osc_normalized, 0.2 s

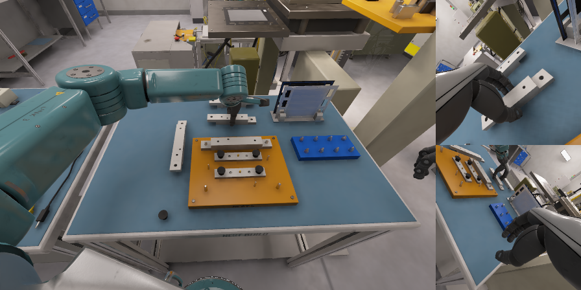R 451 -322 137, 3 3 -100, 71 71 4, 29, tips 15 25 124, 23 68 125, 6 69 125. L 639 126 22, 2 1 -100, -95 -30 -2, 39, tips 15 -20 124, 24 -74 125, 6 -74 125. Base. Head 18 50. Camera 163 24 444, 61 20 -77, 31 -95 0

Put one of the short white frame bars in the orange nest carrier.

[0.000, 0.000, 0.000, 0.000, 0.000, 0.000, 0.39, 0.000, 0.000, 0.000, 0.000, 0.000, 0.000, 0.000, 0.000, 0.000, 0.000, 0.000, 0.000, 0.000, 0.000, 0.000, 0.40, 0.005, -0.039, 0.000, 0.000, 0.032, 0.000, 0.000, 0.030, 0.000, 0.000, 0.000, 0.000, 0.000, 0.000]
